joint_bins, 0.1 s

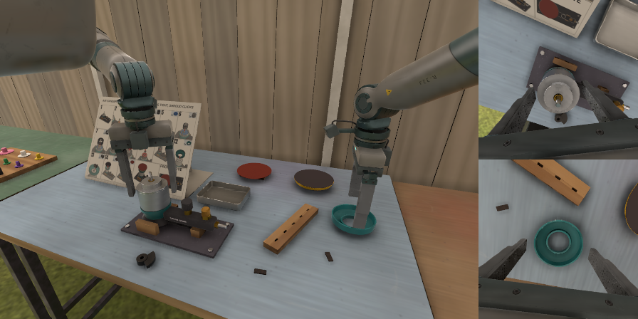R joints 61 64 -100 102 -113 59 -50, 482 -439 58, 0 0 -100, 100 9 0, 121. L joints 68 16 -117 129 53 -81 -27, 306 33 108, 0 0 -100, 52 -86 0, 90. Torso joints 937. Base. Camera -105 -379 431, 83 36 -42, 39 -92 -2

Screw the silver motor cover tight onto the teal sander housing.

128 128 128 128 128 128 128 240 128 128 128 128 129 128 128 169 128 128 128 128
